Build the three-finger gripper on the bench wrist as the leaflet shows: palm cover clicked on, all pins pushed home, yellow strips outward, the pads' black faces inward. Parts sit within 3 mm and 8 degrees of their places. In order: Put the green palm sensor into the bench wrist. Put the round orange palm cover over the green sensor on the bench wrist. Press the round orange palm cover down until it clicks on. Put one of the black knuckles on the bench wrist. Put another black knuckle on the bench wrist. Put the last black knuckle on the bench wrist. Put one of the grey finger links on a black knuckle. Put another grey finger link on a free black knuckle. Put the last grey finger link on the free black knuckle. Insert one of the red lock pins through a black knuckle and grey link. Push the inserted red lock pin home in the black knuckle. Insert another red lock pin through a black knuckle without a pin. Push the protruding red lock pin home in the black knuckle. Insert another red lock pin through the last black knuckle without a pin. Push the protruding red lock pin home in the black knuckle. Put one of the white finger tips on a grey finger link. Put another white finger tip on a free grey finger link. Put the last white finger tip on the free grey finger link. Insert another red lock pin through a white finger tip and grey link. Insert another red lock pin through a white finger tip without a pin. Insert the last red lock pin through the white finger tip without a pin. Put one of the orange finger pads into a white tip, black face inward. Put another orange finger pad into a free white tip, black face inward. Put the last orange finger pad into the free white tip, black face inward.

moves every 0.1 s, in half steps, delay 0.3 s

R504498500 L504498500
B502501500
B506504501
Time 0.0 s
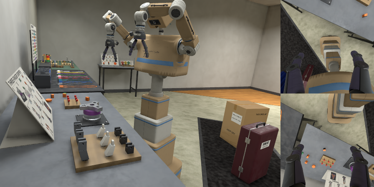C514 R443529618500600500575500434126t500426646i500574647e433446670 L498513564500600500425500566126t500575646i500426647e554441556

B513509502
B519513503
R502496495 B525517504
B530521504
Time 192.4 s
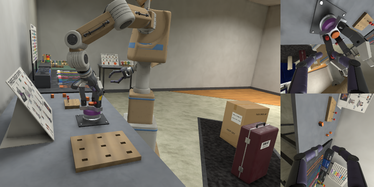C514 R449566609413543475466412466025t500479646i500521646e541526672 L449560478517572568424466555025t500521646i500480647e479472446

L490498487
L491498488
L497496493
hold
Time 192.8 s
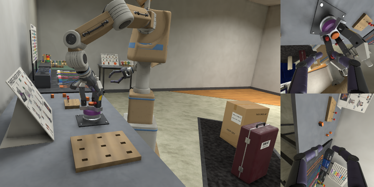C514 R449566609413543475466412466025t500479646i500521646e541526672 L448559476516572568424465555025t500521646i500480647e478472446

hold
L501498504
hold
B500504507
B499511518
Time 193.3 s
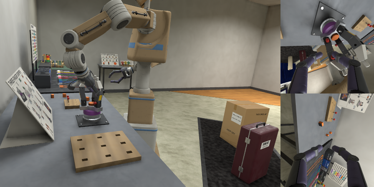C514 R449566609413543475466412466025t500479646i500521646e541526672 L447560474517572568424466555025t500521646i500480647e475472447

B498519531
L505498496500498500500 B498526543
B497532553
B496538561
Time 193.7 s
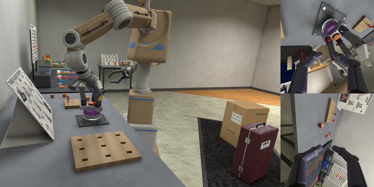C514 R449566607414543473467412465025t500479646i500521646e539526670 L450559471515572568423466553025t500521646i500480647e479472444

B495542568
B494544573
B494545575
B494547576
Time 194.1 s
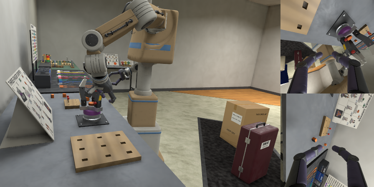C514 R448566583419543460473412460025t500479646i500521646e528526660 L470560449504572569415466540025t500521646i500480647e504472428

B495544572
B495542568
B496538562
B497533553
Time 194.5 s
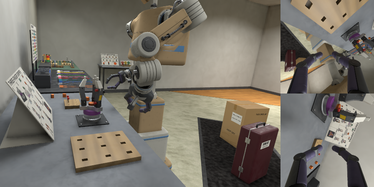C514 R454566549430543443483412455025t500479646i500521646e514526643 L506560424488572569408466520025t500521646i500480647e543472411

B497526542
B498519530
B499511518
hold
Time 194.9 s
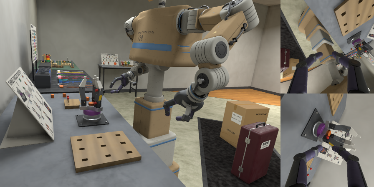C514 R465566523442543431491412452025t500479646i500521646e505526626 L539560409475572565406466502025t500521646i500480647e578472403

hold
hold
hold
hold
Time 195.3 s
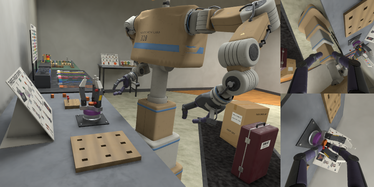C514 R469566515446543427494412452025t500479646i500521646e503526621 L550560406471572563406466496025t500521646i500480647e590472403

R494512502504490499500
R481528505507476497500
R459542510512458497500
R439550515514444499500
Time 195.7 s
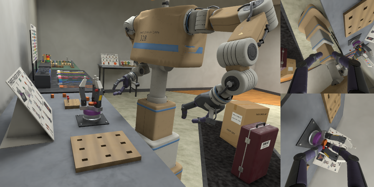C514 R469566515446543427494412452025t500479646i500521646e504526620 L550560406471572563406466497025t500521646i500480647e589472403

R428544524515438500500
R425528528515436500500
R421516534514432503500
R419508541513430506500
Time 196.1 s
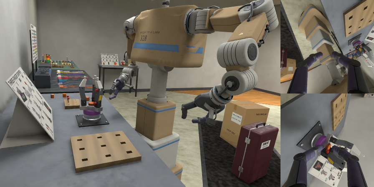C514 R462575516469550419508416446025t500479646i500521646e478524627 L550560407472572563406466497025t500521646i500480647e589472403

R414502545510428509500
R412496543506428510500
R414490543503430514500
R418486543502434516500
